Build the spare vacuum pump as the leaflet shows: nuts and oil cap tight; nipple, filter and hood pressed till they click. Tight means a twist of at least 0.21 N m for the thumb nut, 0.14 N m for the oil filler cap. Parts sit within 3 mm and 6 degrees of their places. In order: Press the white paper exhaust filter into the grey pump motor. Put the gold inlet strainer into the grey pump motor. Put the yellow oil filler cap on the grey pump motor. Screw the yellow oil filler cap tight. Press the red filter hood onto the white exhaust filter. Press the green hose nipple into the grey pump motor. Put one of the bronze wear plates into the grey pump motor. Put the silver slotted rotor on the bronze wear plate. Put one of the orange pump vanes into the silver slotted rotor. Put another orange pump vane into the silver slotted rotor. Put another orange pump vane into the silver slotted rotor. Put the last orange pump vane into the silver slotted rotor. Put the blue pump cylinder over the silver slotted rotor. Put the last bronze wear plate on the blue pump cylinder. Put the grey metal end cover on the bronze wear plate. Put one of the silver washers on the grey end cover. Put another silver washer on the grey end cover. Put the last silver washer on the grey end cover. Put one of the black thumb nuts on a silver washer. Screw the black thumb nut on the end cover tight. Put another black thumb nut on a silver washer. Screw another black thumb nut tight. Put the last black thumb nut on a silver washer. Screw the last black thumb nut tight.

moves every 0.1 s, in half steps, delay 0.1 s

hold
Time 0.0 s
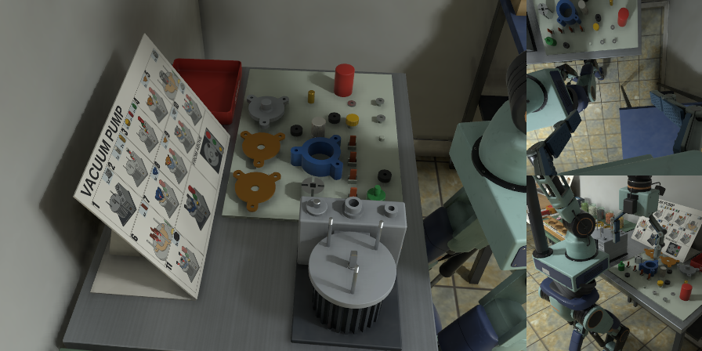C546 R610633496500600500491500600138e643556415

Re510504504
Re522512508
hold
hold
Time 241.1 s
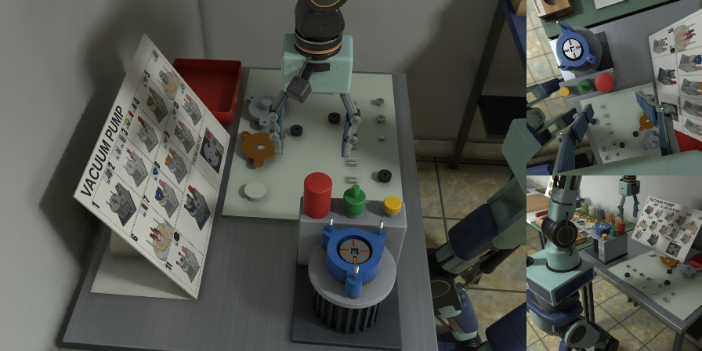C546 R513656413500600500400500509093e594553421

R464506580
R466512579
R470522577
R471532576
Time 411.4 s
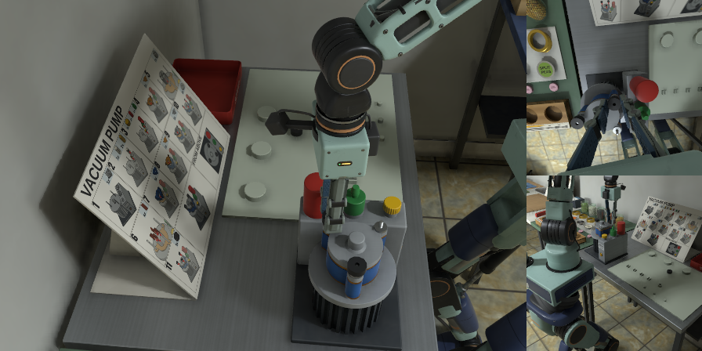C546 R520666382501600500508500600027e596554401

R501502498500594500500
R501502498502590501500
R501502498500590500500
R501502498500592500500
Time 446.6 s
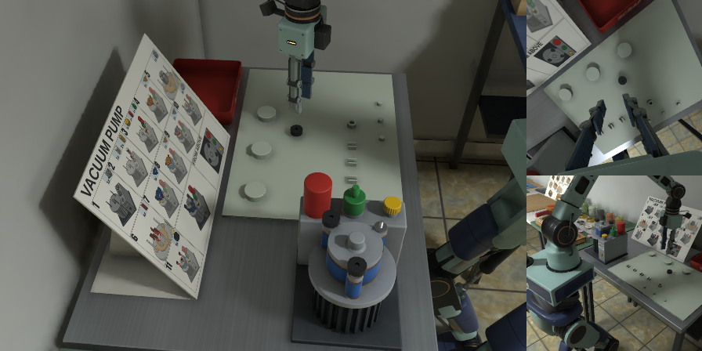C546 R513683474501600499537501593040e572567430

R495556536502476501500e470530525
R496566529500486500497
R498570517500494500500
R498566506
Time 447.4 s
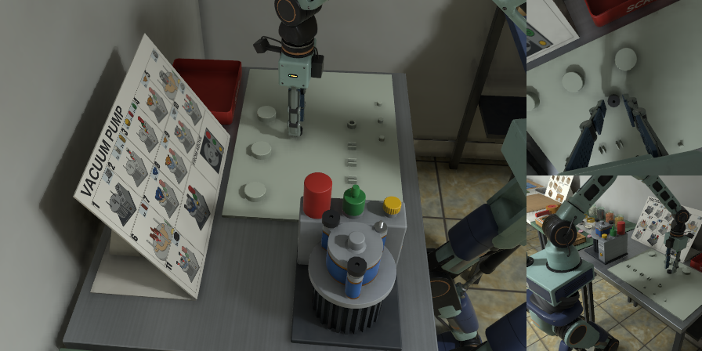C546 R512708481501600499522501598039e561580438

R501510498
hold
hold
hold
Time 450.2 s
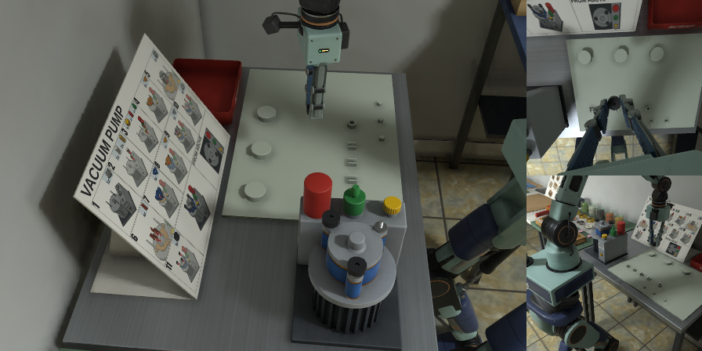C546 R520672454500600500482500598026e588556423

R516444439500474500500
R517444438498472499500
R516446437500472497500
R517452435500472497500
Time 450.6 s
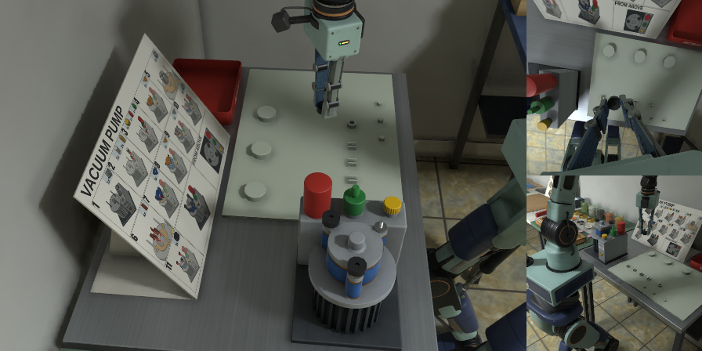C546 R523660440500600501462499593026e600551419

R519456429498472499500
R522468426498472499500
R520480422498472499500
R520490416498472499500
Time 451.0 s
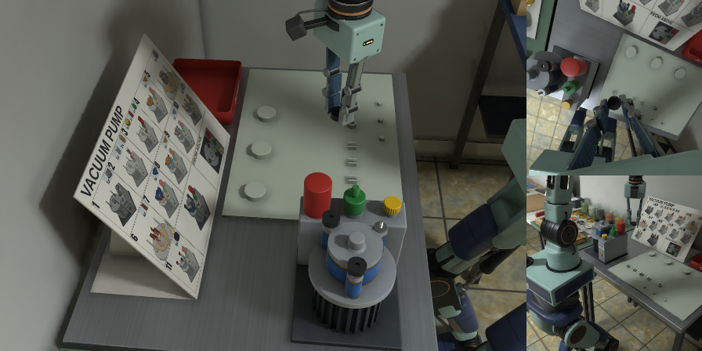C546 R528652424500600500443500582026e609549417

R520496416500472500500
R521500415500472500500
R521498415498474499500
R523498413498472499500
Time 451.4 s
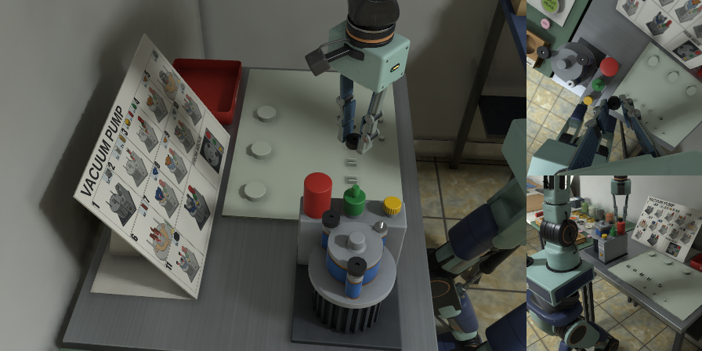C546 R533652405500600501427500569026e613548415

R523498413498472499500
R521500418497474500500
R520504422497474500500
R518516434500478500500
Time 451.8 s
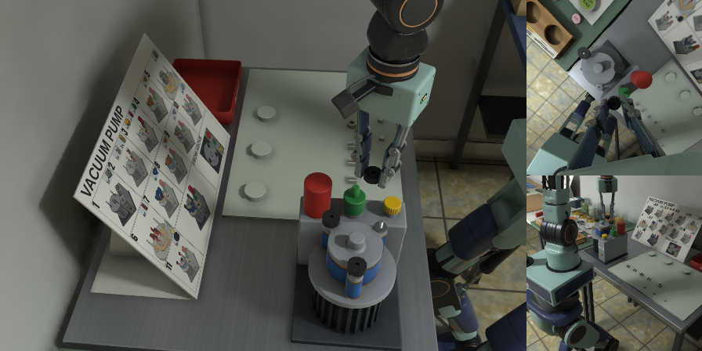C546 R537652387500600500415500552026e614548413

R515530449500484500500
R508538473498492499500
R504538490
R501530498
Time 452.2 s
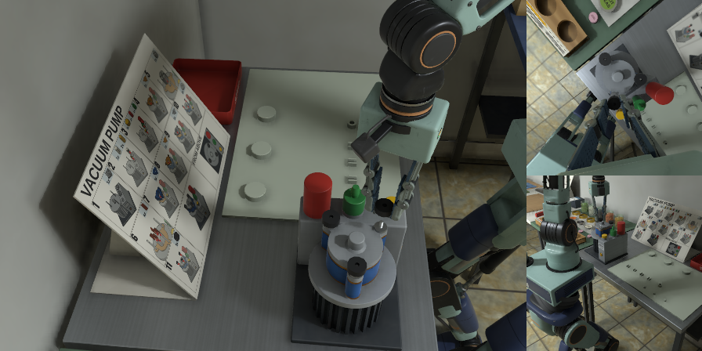C546 R540659380501600500411500545026e611549411

R502520501
hold
hold
hold
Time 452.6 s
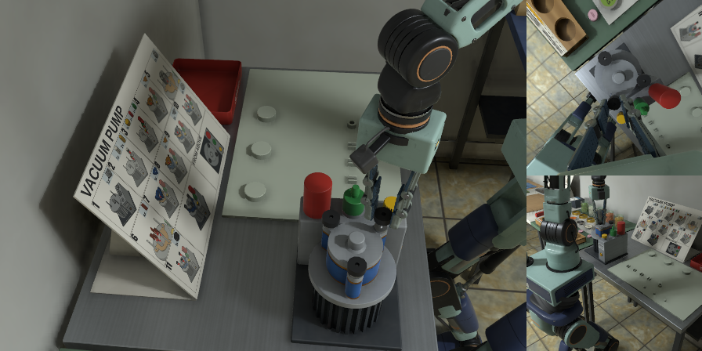C546 R540662380501600500411500546026e610549411

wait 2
R499502502
R500504503
R500504503
R500502503
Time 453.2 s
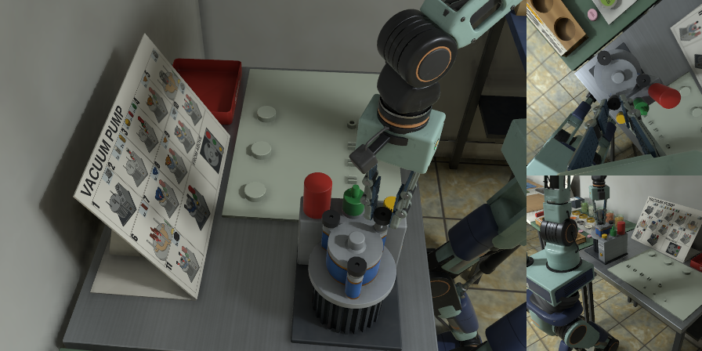C546 R540662380501600500411500546026e610549411

R500504503
R500506500
R500508500
R500506500
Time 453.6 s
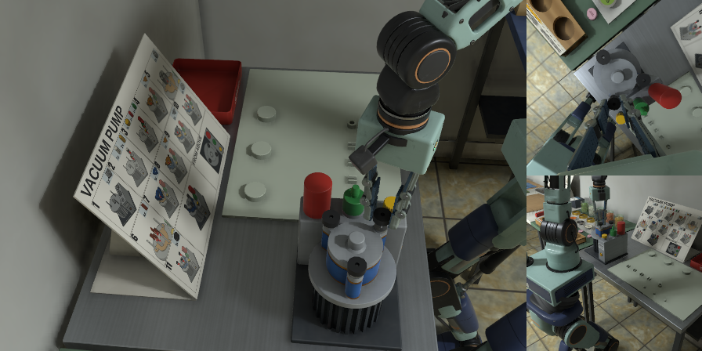C546 R540664380501600500411500546026e609549411

R500506500
R502506501
R502508501
R500508500
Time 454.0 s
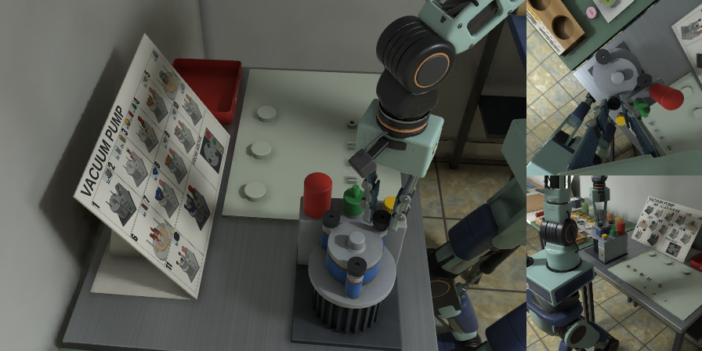C546 R540665381501600500411500546026e609549410

R500508500
R500500500
hold
hold
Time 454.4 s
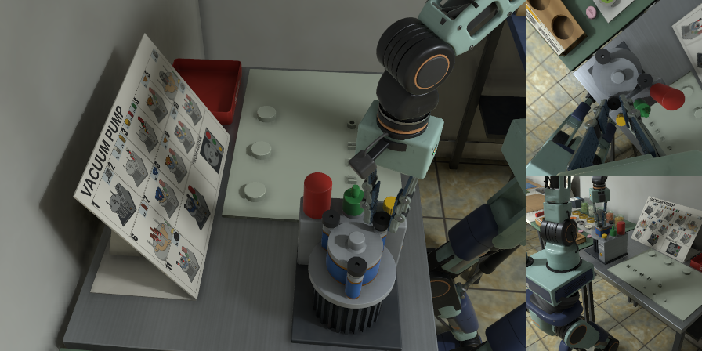C546 R540665381500600500411500546025e609549410

hold
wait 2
R500500500500502500500
R500500500500516500500
R500502500500534500500
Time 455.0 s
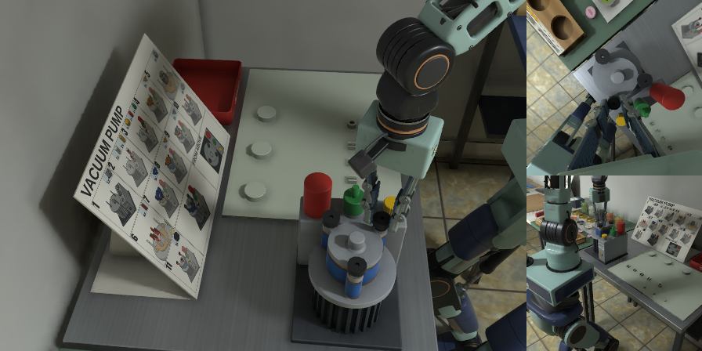C546 R540665381501600500414500550025e608549410

R500502500500550500500
R500504500500566500500
R498504499500582500500
R498502499500590500500
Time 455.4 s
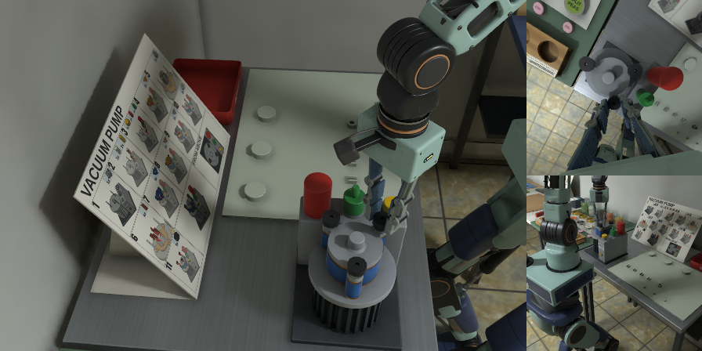C546 R540665381501600500440500580025e609549410

R498502499502594501500
R498502499502596501500
R498502499500594500500
R497502500500594500500
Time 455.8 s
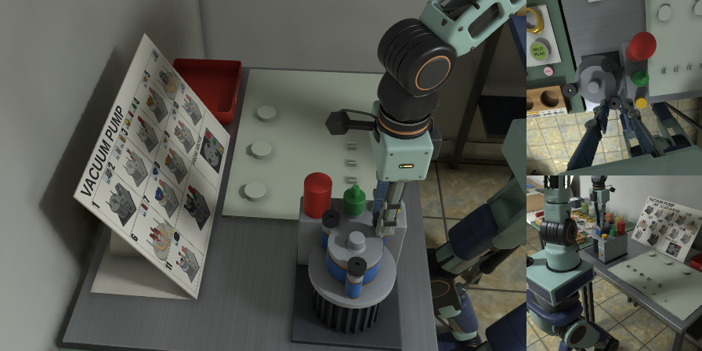C546 R540665381501600500515500599025e609549409

R497502500500594500500
R499502502500594500500
R499502502502594501500
R499502502502594501500
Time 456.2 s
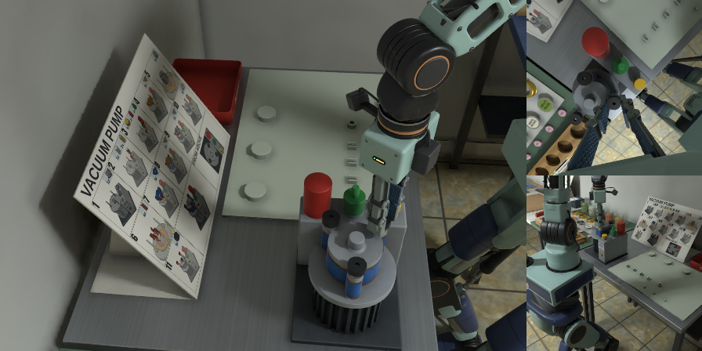C546 R540665381500600500576500565025e609549409

R499502502500594500500
R499502502500596500500
R499502502500594500500
R499502502500592500500
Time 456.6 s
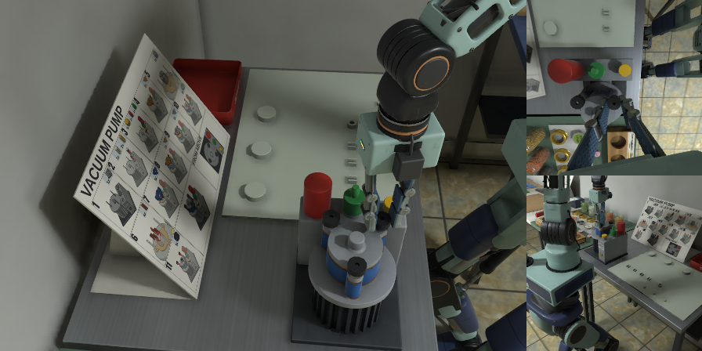C546 R540665381500600500600500499025e609549408

R499502502500588500500
R499502502502580501500
R499502502502564501500
R499502502500548500500
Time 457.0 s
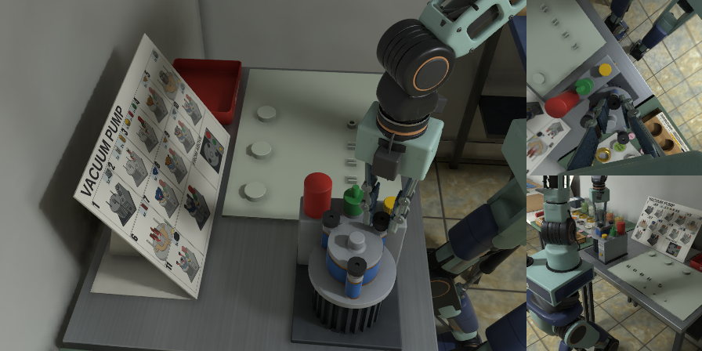C546 R540665381500600500583500444025e609549407

R499502502500530500500
R500502500500512500500
hold
hold
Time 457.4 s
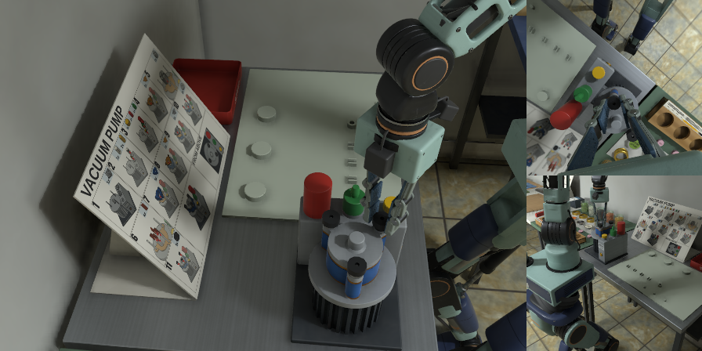C546 R540665381500600500574500433025e609549407

R500502500500500500515
R502502501500500500510
hold
R500500500
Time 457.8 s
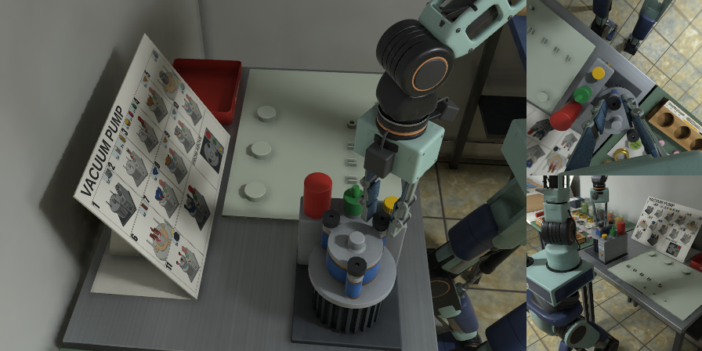C546 R540666381500600500574500433035e609549407

R497500500500490500500
R499500502500476500500
R502500501500460500500
R502498501500442500500
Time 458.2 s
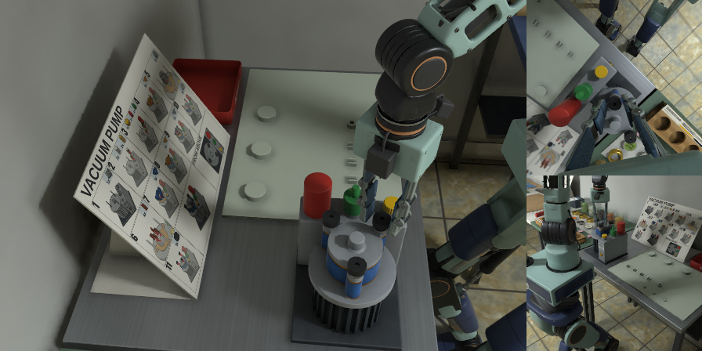C546 R540666381500600500584500446035e609549408

R500498500500424500500
R498500499500410500500
R501500498500400500500
R500500500500398500500
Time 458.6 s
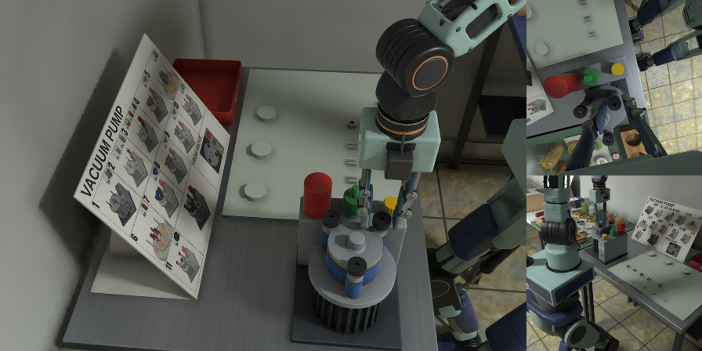C546 R540665381500600500600500509035e609549408

R500500500500396500500
R500500500500398500500
R500500500500398500500
R500500500500396500500
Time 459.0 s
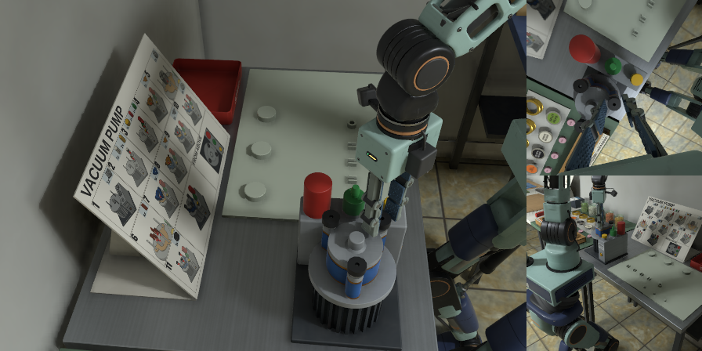C546 R539665381500600500572500570035e609549409

R500500500500396500500
R500500500500396500500
R500500500500396500500
R501500498500398500500
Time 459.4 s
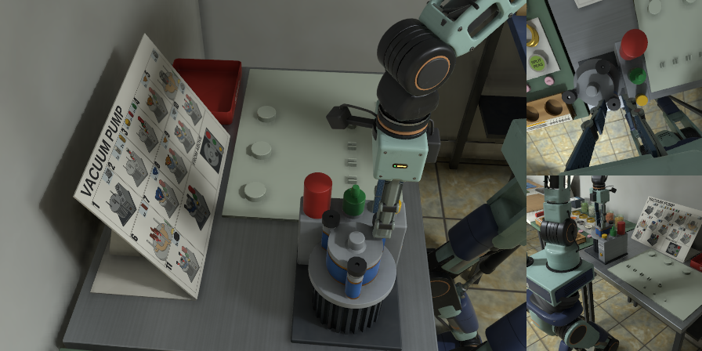C546 R539665381500600500491500600035e609549410

R500500500500400500500
R499500502500396500500
R499500502500396500500
R500500500500398500500
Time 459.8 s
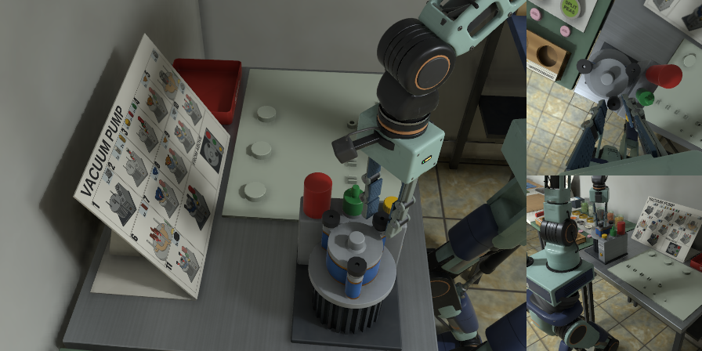C546 R539665381500600500424500564035e608549411

R501500498500400500500
R500500500500398500500
R500500500500396500500
R500500500502396501500
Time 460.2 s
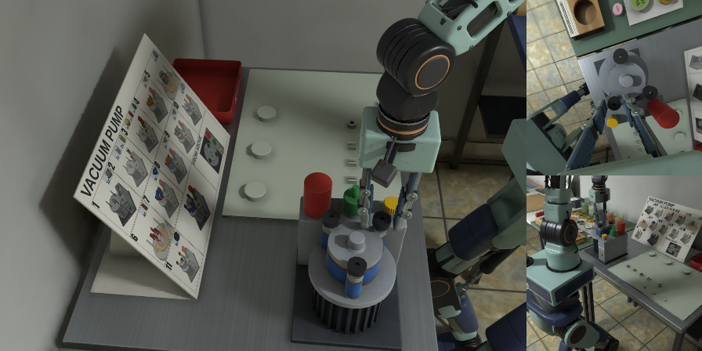C546 R540665380500600500400500492035e608549411

R501500498502398501500
R500500500500396500500
R500500500500398500500
R500500500500398500500
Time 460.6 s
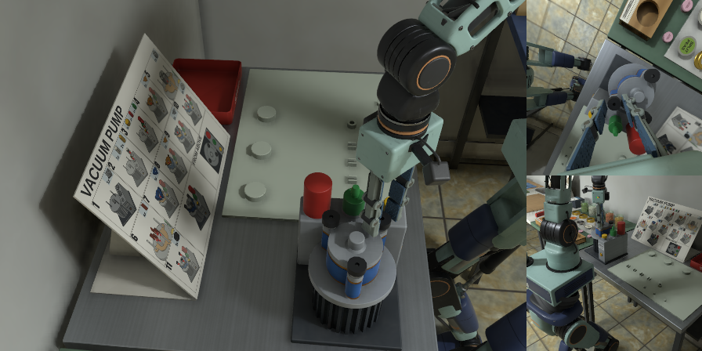C546 R540665381500600500434500425035e608549412

R500500500500404500500
R499500502500416500500
R499500502500432500500
R500500500500450500500
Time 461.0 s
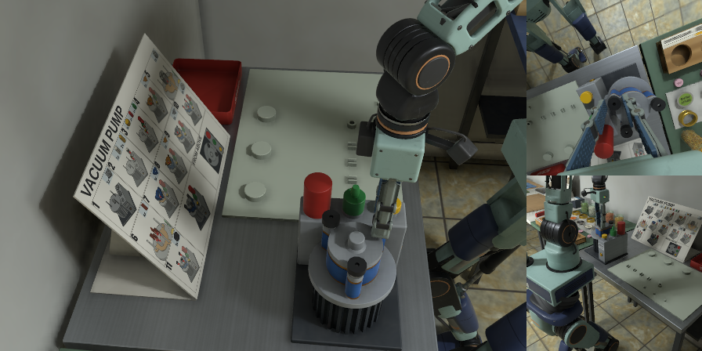C546 R540665381500600500492500400035e607549412

R500500500500470500500
hold
R500500500500498500500
hold
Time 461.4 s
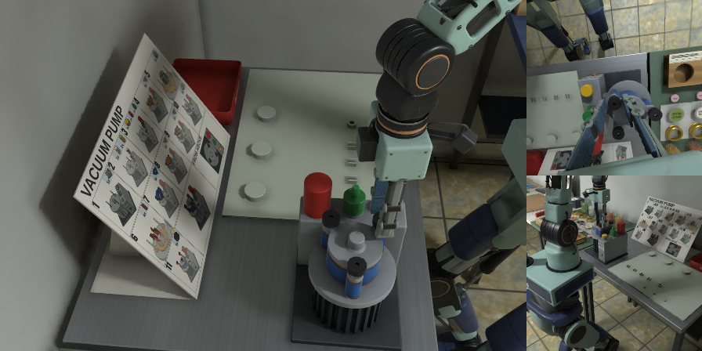C546 R540665381500600500505500400035e607549413

R500500500500500500465
hold
hold
hold
hold
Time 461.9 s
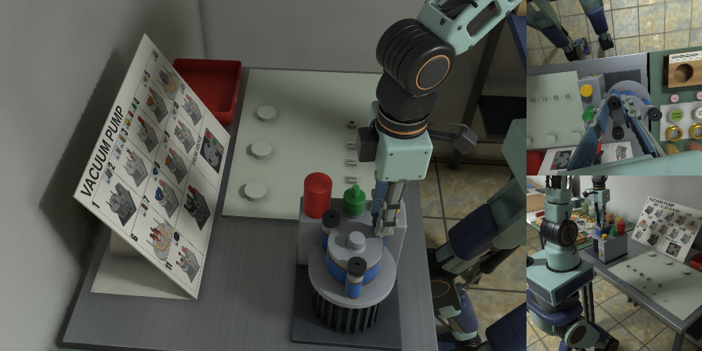C546 R540665381500600500505500400025e607549413

hold
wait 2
R500500500500508500500
R500502500500524500500
R500502500500546500500
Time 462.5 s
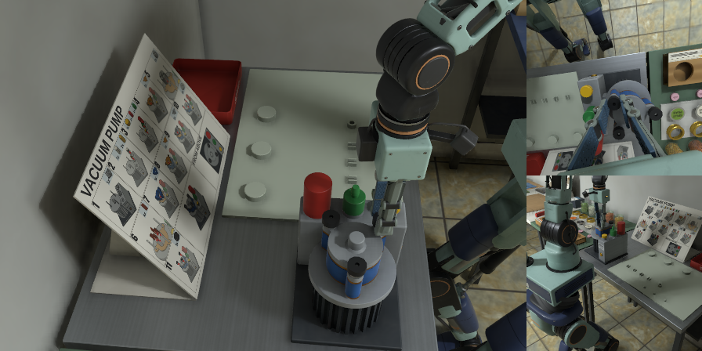C546 R540665381500600500497500400025e607549413

R500502500500566500500
R500502500500578500500
R500502500500586500500
R500502500500590500500
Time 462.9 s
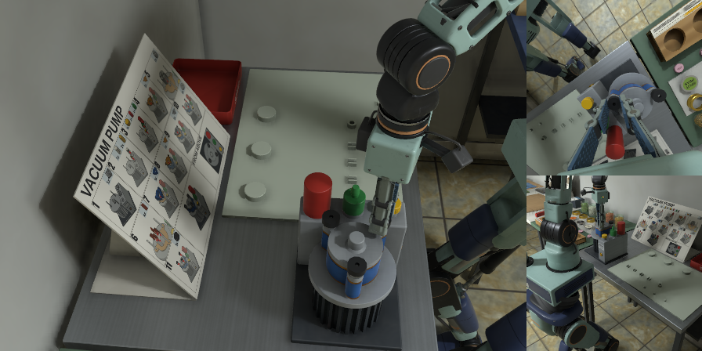C546 R540665381500600500451500413025e608549412

R500502500500592500500
R500502500500594500500
R500502500500592500500
R500500500500592500500
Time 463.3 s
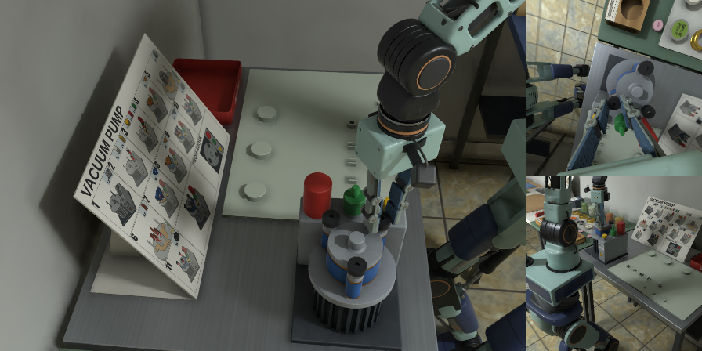C546 R540665380500600500404500472025e608549411

R500500500500592500500
R500502500500594500500
R497502500500592500500
R497502500500592500500
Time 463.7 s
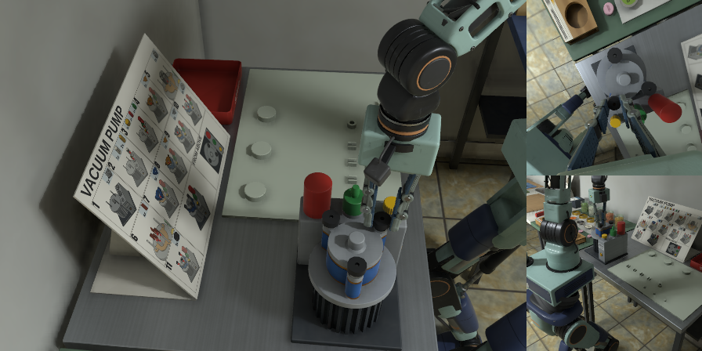C546 R540665380500600500408500540025e608549411

R497502500500592500500
R497502500500592500500
R499502502500594500500
R497500500500592500500
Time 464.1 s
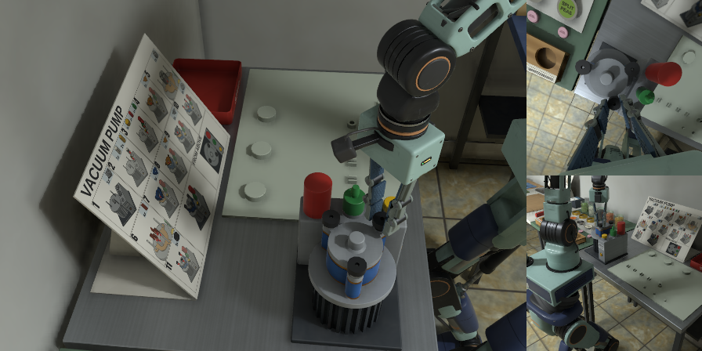C546 R540666380500600500456500590025e608549410

R499500502500592500500
R499502502499592502500
R499502502499592502500
R499502502500592500500
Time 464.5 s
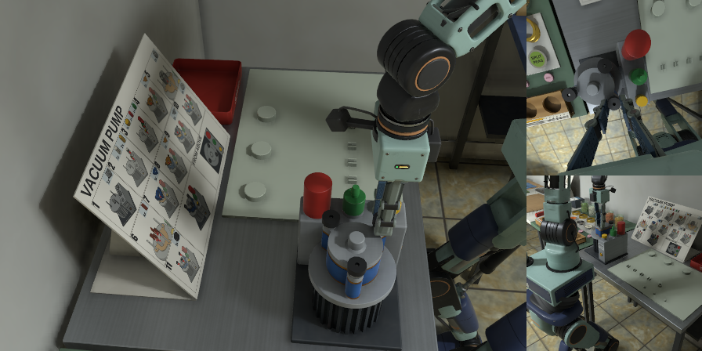C546 R540666381500600500524500597025e609549410

R499502502500592500500
R499502502500592500500
R499502502500592500500
R499502502500592500500
